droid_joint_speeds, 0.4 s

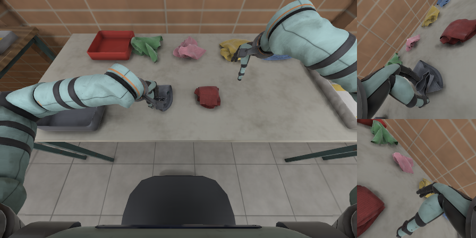R joints 73 68 -43 114 89 -101 89, 570 -220 130, 0 0 -100, 100 0 0, 81, tips 13 -10 103, 18 89 104, 3 90 105. L joints 73 53 -53 133 84 -117 116, 466 93 72, 0 0 -100, -99 16 0, 42, tips 13 -12 104, 18 -67 106, 4 -67 105. Torso joints 155. Base. Head 0 49. Camera 195 -1 445, 45 0 -89, 0 -100 0

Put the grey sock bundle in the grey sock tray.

[0.00, 0.00, 0.00, 0.00, 0.00, 0.00, 0.00, 0.00, 0.000, 0.000, 0.000, 0.000, 0.000, 0.000, 0.000, 0.000, 0.000, -0.15, 0.41, 0.48, 0.13, 0.27, 0.55, -1.04, 0.21, 0.001, 0.036, 0.000, 0.000, -0.036, 0.000, 0.000, -0.037, 0.000, 0.000, 0.000, 0.000, 0.000, 0.00, 0.00]
